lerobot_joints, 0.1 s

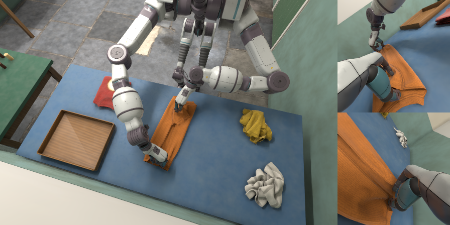R joints 115 21 -94 56 110 -42 -66, 992 -20 21, 37 -4 -93, 12 99 0, 13, tips 21 34 153, 23 80 154, 9 54 91. L joints 97 43 -84 133 26 -81 76, 607 19 26, 11 -3 -99, -96 24 -12, 35, tips 21 -20 153, 21 -96 154, 9 -54 93. Torso joints 353. Base. Camera 1092 95 1053, -38 -12 -92, -26 96 -2
{"right_j1.pos": 114.8, "right_j2.pos": 21.2, "right_j3.pos": -94.2, "right_j4.pos": 56.1, "right_j5.pos": 109.5, "right_j6.pos": -41.8, "right_j7.pos": -66.3, "right_grip.pos": 11, "right_thumb_x.pos": 21.1, "right_thumb_y.pos": 33.9, "right_thumb_z.pos": 152.9, "right_index_x.pos": 23.2, "right_index_y.pos": 80.4, "right_index_z.pos": 154.3, "right_middle_x.pos": 8.9, "right_middle_y.pos": 54.1, "right_middle_z.pos": 91.1, "left_j1.pos": 97.1, "left_j2.pos": 43.5, "left_j3.pos": -84.4, "left_j4.pos": 132.5, "left_j5.pos": 26.1, "left_j6.pos": -81.0, "left_j7.pos": 75.9, "left_grip.pos": 29, "left_thumb_x.pos": 21.0, "left_thumb_y.pos": -19.9, "left_thumb_z.pos": 153.3, "left_index_x.pos": 21.3, "left_index_y.pos": -95.8, "left_index_z.pos": 154.0, "left_middle_x.pos": 8.8, "left_middle_y.pos": -54.2, "left_middle_z.pos": 92.7, "t1.pos": 353.1, "forward.pos": 0.0, "left.pos": 0.0, "turn_left.pos": 0.0}

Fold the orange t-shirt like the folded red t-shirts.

{"right_j1.pos": 113.8, "right_j2.pos": 19.3, "right_j3.pos": -92.3, "right_j4.pos": 53.3, "right_j5.pos": 111.2, "right_j6.pos": -44.6, "right_j7.pos": -71.5, "right_grip.pos": 12, "right_thumb_x.pos": 21.2, "right_thumb_y.pos": 34.3, "right_thumb_z.pos": 152.9, "right_index_x.pos": 22.4, "right_index_y.pos": 83.1, "right_index_z.pos": 154.3, "right_middle_x.pos": 8.1, "right_middle_y.pos": 54.1, "right_middle_z.pos": 90.9, "left_j1.pos": 96.7, "left_j2.pos": 40.5, "left_j3.pos": -84.1, "left_j4.pos": 132.2, "left_j5.pos": 25.2, "left_j6.pos": -86.2, "left_j7.pos": 79.0, "left_grip.pos": 29, "left_thumb_x.pos": 21.0, "left_thumb_y.pos": -19.8, "left_thumb_z.pos": 153.2, "left_index_x.pos": 21.1, "left_index_y.pos": -95.8, "left_index_z.pos": 154.0, "left_middle_x.pos": 8.8, "left_middle_y.pos": -54.2, "left_middle_z.pos": 92.8, "t1.pos": 352.9, "forward.pos": 0.1, "left.pos": 0.2, "turn_left.pos": 0.0}
